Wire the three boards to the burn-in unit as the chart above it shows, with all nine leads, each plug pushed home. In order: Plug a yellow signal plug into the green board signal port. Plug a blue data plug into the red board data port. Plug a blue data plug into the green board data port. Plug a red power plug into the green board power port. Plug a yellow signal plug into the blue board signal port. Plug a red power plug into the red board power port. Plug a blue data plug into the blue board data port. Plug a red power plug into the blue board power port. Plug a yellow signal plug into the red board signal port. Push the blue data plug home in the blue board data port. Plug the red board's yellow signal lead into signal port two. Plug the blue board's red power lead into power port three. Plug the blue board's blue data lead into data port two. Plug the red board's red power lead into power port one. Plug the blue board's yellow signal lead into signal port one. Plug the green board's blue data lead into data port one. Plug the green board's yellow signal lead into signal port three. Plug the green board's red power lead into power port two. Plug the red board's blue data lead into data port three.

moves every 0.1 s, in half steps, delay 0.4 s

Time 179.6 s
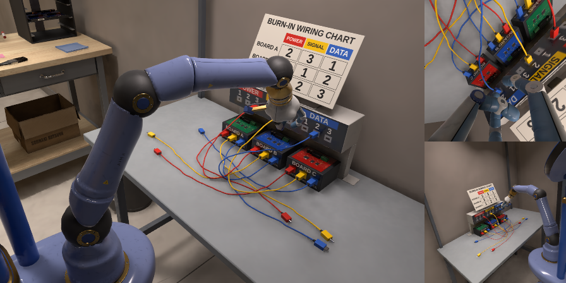C532 R549621474524583550540445573033t500528602i520511646m480512646e459567409

R401516538500466500500
R401516538500464500500
R402516536499466502500
R401516538499466502500
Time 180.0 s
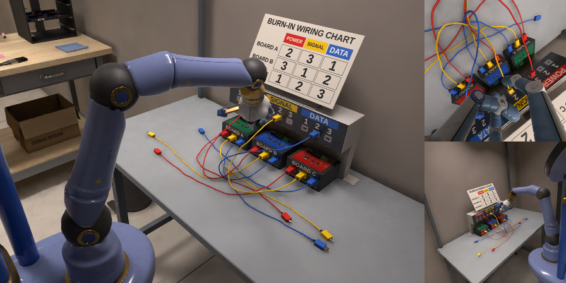C532 R528624482512584553520445581033t500528603i520511646m480512646e450564407

R403516539500466500500
R404516537500466500500
R404516537499466502500
R404518537499466502500
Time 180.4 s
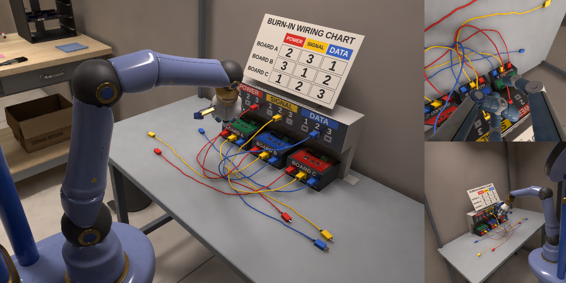C532 R506628490499584555499445584033t500528602i520511646m480512646e443563406

R407528538500466500500
R413544535500464500500
R426562531500464500500
R435576529500466500500
